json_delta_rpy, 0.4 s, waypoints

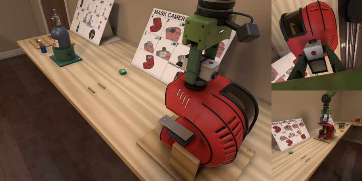R 775 -207 238, 1 0 -100, -91 42 0, 51. Camera 382 -217 462, 74 32 -59, 40 -92 1

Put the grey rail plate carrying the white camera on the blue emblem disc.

{"arm": {"position": {"x": 0.3, "y": -0.4, "z": -4.9}, "grip": 0.40}}
